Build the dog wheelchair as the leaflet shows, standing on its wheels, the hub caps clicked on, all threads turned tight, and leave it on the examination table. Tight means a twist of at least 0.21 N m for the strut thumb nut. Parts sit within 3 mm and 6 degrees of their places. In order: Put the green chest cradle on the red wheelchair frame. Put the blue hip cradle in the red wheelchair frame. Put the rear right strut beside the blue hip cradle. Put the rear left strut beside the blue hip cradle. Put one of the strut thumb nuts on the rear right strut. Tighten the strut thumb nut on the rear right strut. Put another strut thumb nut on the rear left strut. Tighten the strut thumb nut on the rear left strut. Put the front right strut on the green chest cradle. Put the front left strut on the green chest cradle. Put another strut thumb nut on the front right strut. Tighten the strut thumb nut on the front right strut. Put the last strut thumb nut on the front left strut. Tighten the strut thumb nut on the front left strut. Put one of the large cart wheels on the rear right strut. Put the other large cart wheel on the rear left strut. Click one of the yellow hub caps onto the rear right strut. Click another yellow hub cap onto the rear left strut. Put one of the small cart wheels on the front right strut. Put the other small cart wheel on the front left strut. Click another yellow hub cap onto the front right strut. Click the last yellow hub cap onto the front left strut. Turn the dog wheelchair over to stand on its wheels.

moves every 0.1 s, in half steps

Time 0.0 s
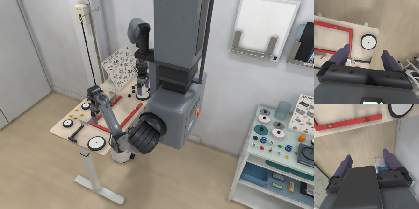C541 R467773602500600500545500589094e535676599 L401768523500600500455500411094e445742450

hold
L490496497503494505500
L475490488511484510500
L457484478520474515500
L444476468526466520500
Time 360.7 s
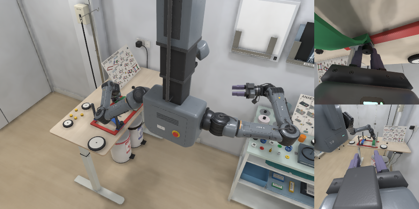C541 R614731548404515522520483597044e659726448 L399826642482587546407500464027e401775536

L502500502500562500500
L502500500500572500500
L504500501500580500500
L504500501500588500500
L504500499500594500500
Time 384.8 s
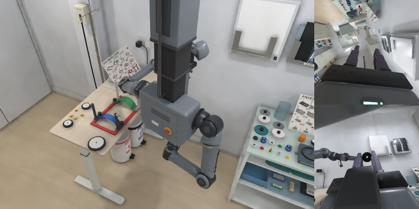C541 R539773531535425557580492441027e566806434 L560753626594516469535455582044e433765609

R531506452476532454500
R533508454476528452500
R535508454475526450500
R537508455475524448500
R538512457477520448500
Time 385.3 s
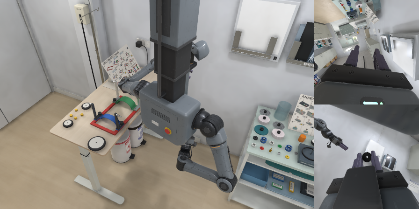C541 R548775518517429568547445431027e593796423 L560753626594516469535455582044e433765609

R540514459477516446500
R542516459475514446500
R544518460475512446500
R544520462476510444500
R543520464476506444500
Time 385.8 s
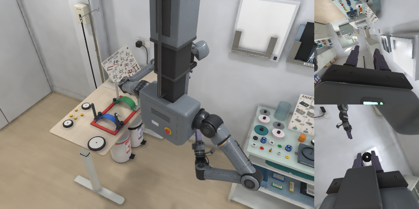C541 R560780506493446584501416446027e617770413 L560753626594516469535455582044e433765609

R545522464476502444500
R547526464476498444500
R549526465476496444500
R549528465475494446500
R547526468477492450500
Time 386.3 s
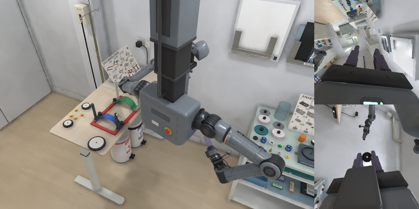C541 R573787496470478593456417466027e629734408 L560753626594516469535455582044e433765609

R529516480486494470500
R509506493495498489500
hold
hold
R524512485489496478500
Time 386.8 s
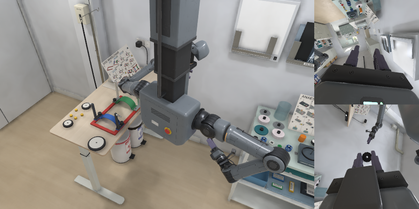C541 R576789493465489593445422470027e629724408 L560753626594516469535455582044e433765609

R547526470478488455500
R558530464473484446500e481384507
R557532466473482446500
R557530466473480448500
R559530466471480449500
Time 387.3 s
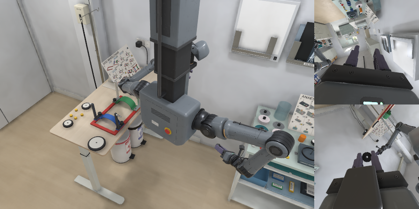C541 R591797484456530585418449476027e625696412 L560753626594516469535455582044e433765609

R561530466471478449500
R562528464472476452500
R559526466472476456500
R555522471474478458500
R544516478480482467500
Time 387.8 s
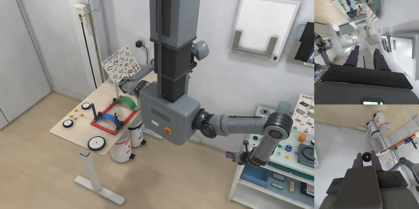C541 R607805475462569562408480466027e621679421 L560753626594516469535455582044e433765609

R532512484485486478500
R526510486486488482500
R526508487488490482500
R526508487488490482500
R524508487488490482500
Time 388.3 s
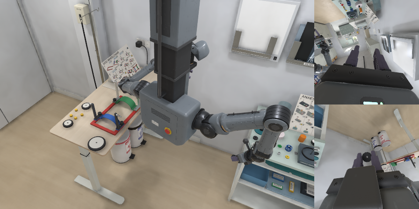C541 R615807470470583548410493457027e620674426 L560753626594516469535455582044e433765609

R515506492493494489500
hold
hold
hold
B500500501
B500500504
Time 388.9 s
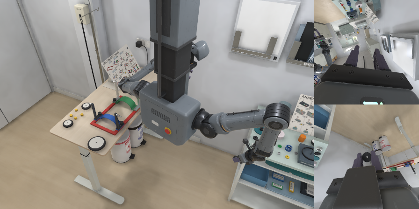C541 R617808470473586544411496454027e620673427 L560753626594516469535455582044e433765609

B499499509
B499499514
B499499518
B499499523
B498499527
